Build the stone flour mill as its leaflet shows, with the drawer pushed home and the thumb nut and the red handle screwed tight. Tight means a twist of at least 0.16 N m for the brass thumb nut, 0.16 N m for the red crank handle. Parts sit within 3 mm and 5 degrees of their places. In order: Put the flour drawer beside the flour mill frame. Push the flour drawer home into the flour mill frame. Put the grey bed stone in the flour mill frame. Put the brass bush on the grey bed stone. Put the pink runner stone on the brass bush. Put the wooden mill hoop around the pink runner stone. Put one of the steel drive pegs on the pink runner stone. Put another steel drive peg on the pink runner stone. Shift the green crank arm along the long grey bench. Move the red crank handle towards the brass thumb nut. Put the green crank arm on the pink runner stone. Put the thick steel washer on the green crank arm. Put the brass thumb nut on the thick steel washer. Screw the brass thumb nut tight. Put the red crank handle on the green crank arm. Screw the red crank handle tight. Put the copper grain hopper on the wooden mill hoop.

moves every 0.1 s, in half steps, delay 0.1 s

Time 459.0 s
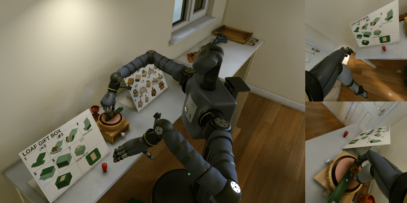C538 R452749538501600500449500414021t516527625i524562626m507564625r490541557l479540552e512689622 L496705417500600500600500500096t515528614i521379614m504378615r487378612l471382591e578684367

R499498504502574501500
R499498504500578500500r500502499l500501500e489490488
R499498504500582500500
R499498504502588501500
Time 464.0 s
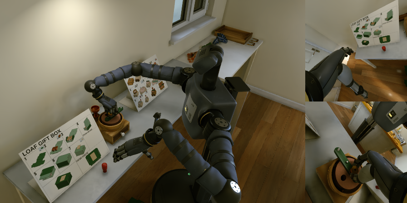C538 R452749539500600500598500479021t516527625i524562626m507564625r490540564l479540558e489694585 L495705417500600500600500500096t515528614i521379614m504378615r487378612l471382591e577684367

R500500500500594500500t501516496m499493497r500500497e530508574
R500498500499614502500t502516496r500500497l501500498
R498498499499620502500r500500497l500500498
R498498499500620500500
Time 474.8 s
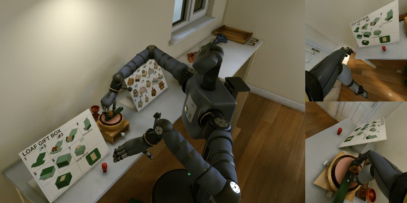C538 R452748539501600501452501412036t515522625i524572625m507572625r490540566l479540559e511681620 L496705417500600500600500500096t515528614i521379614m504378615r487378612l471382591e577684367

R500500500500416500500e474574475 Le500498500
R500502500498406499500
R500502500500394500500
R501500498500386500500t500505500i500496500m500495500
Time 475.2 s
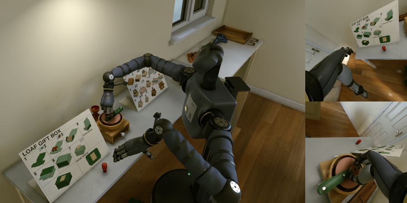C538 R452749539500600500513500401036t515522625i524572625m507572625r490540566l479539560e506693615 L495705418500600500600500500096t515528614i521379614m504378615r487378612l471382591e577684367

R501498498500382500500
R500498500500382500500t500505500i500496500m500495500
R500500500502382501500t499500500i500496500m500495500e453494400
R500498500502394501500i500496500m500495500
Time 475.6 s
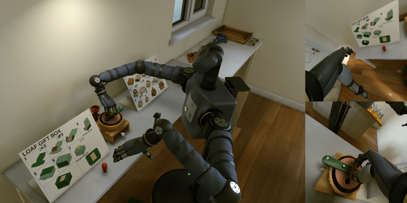C538 R452748539501600499583499445027t516525625i524568625m507567625r490540566l479539560e494697597 L495705417500600500600500500096t515528614i521379614m504378615r487378612l471382591e577684367

R500498500502424501500t499499500i500496501m500495500e478484441
R500498500504456501500i500496501m500497500
Ri500495500m500501500e493480483
R499500502502504501500i500493499
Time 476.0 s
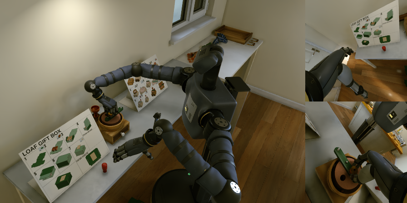C538 R452748539501600500600499490025t515523625i524564626m507562626r490540566l479539560e488694584 L496705417500600500600500500096t515528614i521379614m504378615r487378612l471382591e577684367

R498500501501530502500t500505499i500497499m500498499
R498500501501558502500t501510498i499495498m500494498r500500498l500501499e512500541
R499500502500588500500t502515497i498493498m499492498r500500497l501500497
R499500502500610500500t503517496i498491497m499492497
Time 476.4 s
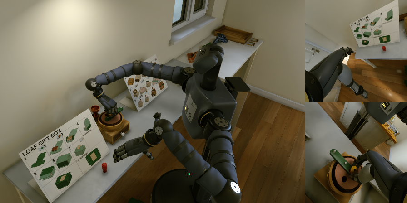C538 R452749538500600501588500453022t514525624i524562626m506562625r490540565l479539559e491693592 L496705417500600500600500500096t515528614i521379614m504378615r487378612l471382591e577684367

R499500504500620500500r500500497l501501497
R499500504499622502500t504515496r500500497l501501497
R499500504499620502500e567488596
R499500504499612502500i499490497r500500497l500500498
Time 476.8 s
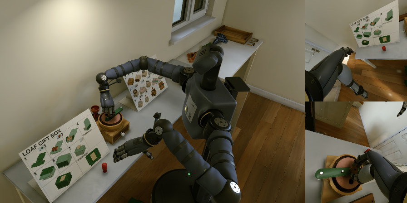C538 R452749538500600501531501405021t514526624i524563626m506562625r490540562l479540555e499695607 L496705417500600500600500500096t515528614i521379614m504378615r487378612l471382591e577684367

R501498502498598501500
R501498502498588501500r500501497l500500498
R501500502500582500500
R501498502500578500500e519476518 Le500502500
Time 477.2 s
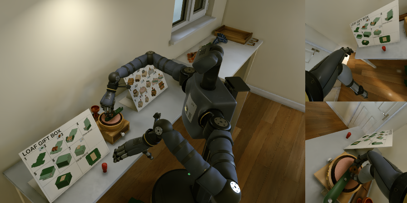C538 R451749539501600501456501410021t514527624i525563626m506562625r490541558l479540553e511690621 L495705417500600500600500500096t515528614i521379614m504378615r487378612l471382591e577684367

R503500503500574500500r500501498l500501499e508472507
R504500501500574500500
R504498501502578501500
R504498501501582502500i497489497m500492497r499501499l500501499
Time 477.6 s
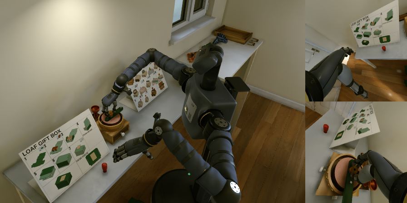C538 R452749539501600500415501447021t514527624i525563626m506563625r490541557l478541552e511687621 L495705417500600500600500500096t515528614i521379614m504378615r487378612l471382591e577684367

R504500501501586502500
R504500501502598501500e454498452
R502500501502612501500
R502498501502620501500e433500411
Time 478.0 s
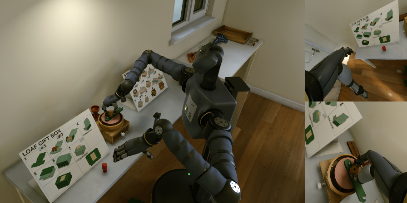C538 R452749539501600500401501515021t515527624i524563626m506562625r490542556l478542551e503687612 L495705417500600500600500500096t515528614i521379614m504378615r487378612l471382591e578684367

R502498501502622501500
R502500499502622499500e444502401 Le500502500
R502498499502614499500e455474402
R502498499502572501500e474468435
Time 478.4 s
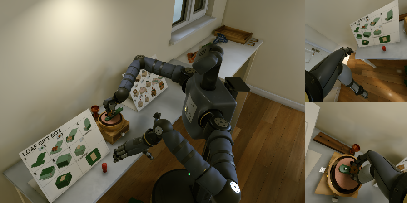C538 R452749539501600499447501585021t515526624i524563626m506561625r490542556l478542551e491686592 L495705417500600500600500500096t515528614i521379614m504378615r487378612l471382591e577684367

R502498499502528501500
hold
hold
hold
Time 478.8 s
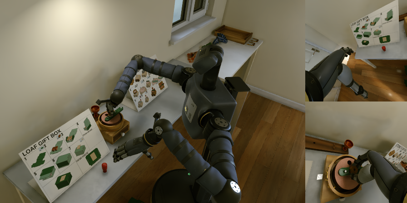C538 R452749539500600500458500591021t516526624i524563626m506561625r490542556l478542551e490684589 L495705418500600500600500500096t515528614i521379614m504378615r487378612l471382591e577684367

hold
R501498498500498500500t501507499i499494499m500497499
R501498498500494500500t500499500i500499500m500499500e501484498
R501498498500480500500t500498500i500501500m500501500e505472506
R501498498500460500500t500498500i500503500m500503500
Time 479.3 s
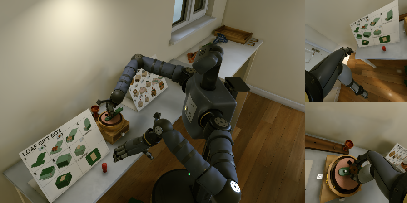C538 R452749539500600500452500588024t516524625i524564627m506562626r490542556l478542551e490681590 L495705417500600500600500500096t515528614i521379614m504378615r487378612l471382591e578684367

R500500500500428500500t500497500i500503500m500504500
R500500500498400499500t500494500i499509499m500509499r500499502l500499501
R500500500498386499500t500497500m500509499r501497503l500499503
R499500502500384500500t499500500i500505499r500499506l500499503
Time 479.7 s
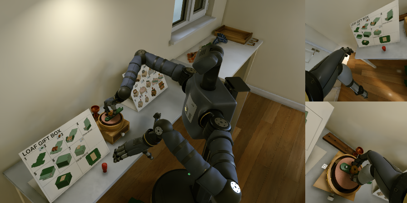C538 R452749539501600500408501540037t516520624i523572626m506571625r490541558l478541552e498680604 L495705417500600500600500500096t515528614i521379614m504378615r487378612l471382591e578684367

R501500502499386502500i500500499m500502500l501498505e562502584
R502498501498392501500m500499501r500500503l500500503
R500498500498404499500i500499500r500500502l500500503
R498498501498418499500m500499500r500500502l500500502
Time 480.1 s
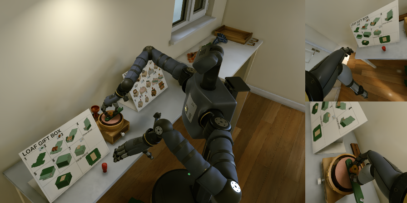C538 R452749539501600501404501471036t515522624i523572625m506573625r490540562l478540556e507681616 L496705417500600500600500500096t515528614i521379614m504378615r487378612l471382591e578684367

R498500501498426499500r500500502
R498500501498430499500r500500502l501500501
R498500501498432499500r500500502l501500501
R500500500498434499500
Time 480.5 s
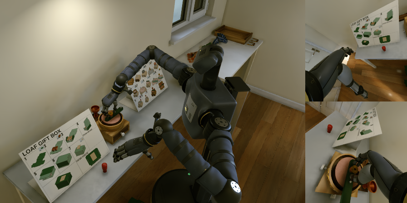C538 R452748539501600501438501422036t515522624i523572625m506572625r490540565l479540558e511682621 L496705417500600500600500500096t515528614i521379614m504378615r487378612l471382591e578684367

R500500500498430499500e488542492
R500500500500422500500l500499501e482564484 Le500500500
R500500500500414500500e473572471
R500500500498404499500
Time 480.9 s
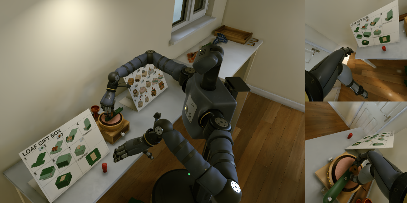C538 R452748539500600501481501402036t515522624i523572625m506572625r490540566l479539559e509689619 L496705417500600500600500500096t515528614i521379614m504378615r487378612l471382591e578684367

R502502501498392499500
R501500498500384500500t500505500i500495500m500495500
R501500498502382501500
R501500498502382501500t500505500i500495500m500495500e443490399
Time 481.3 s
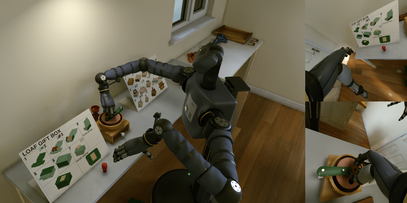C538 R452749539500600500557499418031t515524625i523570625m506570625r490540566l479539560e499697606 L495705417500600500600500500096t515528614i521379614m504378615r487378612l471382591e578683367

R500500500502382501500t500505500i500495500m500495500
R498496499502400501500t500500499i500495500m500495500
R499496498502432501500t499500499i500495500m500495500e481484446
R500498500504462501500i500495500m500495500
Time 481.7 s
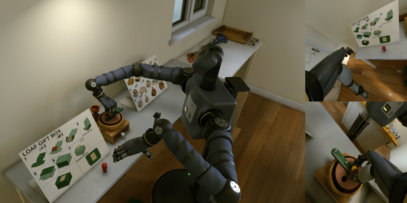C538 R452749539501600499598499480025t517524625i523564626m506564625r490540566l479539560e489696587 L495705417500600500600500500096t515528614i521379614m504378615r487378612l471382591e577684368

Rt499504500i500499500m500500499e495484488
R499500502502510501500t500510499i500497499m500499499r500500499l500501499
R498500501502534501500t501513497i499496498m500498498r500500497l501500497e508496521
R499500502502562501500t501512497i499495498m500496499l501501497
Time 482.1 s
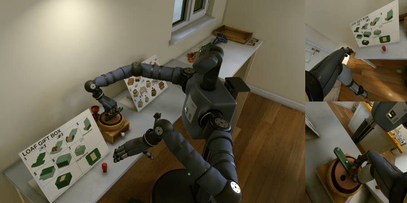C538 R452749539501600500598499480023t514525625i524563626m506563625r490540565l479539559e489694585 L495705417500600500600500500096t515528614i521379614m504378615r487378612l471382591e578684367

R501500502499594502500t503510498r500500497e527504575
R501500502499614502500t503510498i499494498m500495498r500500497l501500497
R499500502500620500500t503512497i499493498l500500498
R499500502500620500500t504514497m500494498r500500497l500500498
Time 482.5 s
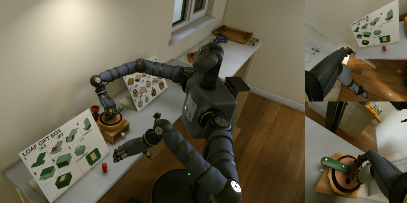C538 R452749538500600501565501424022t515526624i524563625m506563625r490540561l479540555e494695598 L496705417500600500600500500096t515528614i521379614m504378615r487378612l471382591e578683367

R499500502499618502500i499492498r500500497l500500498e566488593
R501498502499610502500l500501498
R501498502498596501500r500501498l500501498
R501500502498586501500i498491497r500501498l500501498
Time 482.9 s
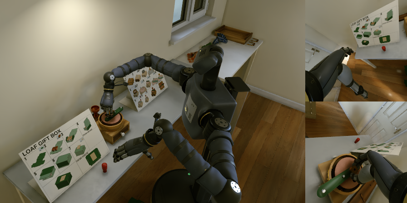C538 R452749539501600501489501401022t515526624i524563626m506563625r490540558l479540553e506693616 L496705417500600500600500500096t515528614i521379614m504378615r487378612l471382591e578684367

R501500502499580502500
R504500501500576500500
R504500501500574500500r499501499l500501499e508478507
R504500501502574501500
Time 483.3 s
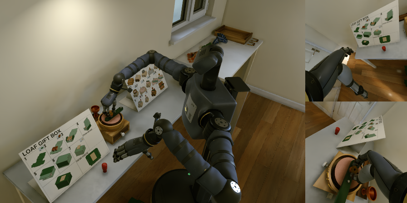C538 R452749539501600500432500427022t516527624i523564626m506563625r490541557l478541551e513689622 L495705417500600500600500500096t515528614i521379614m504378615r487378612l471382591e578684367

R504500501502580501500
R502500501502584501500r500502499
R502500501502592501500e463498464
R502500501502606501500
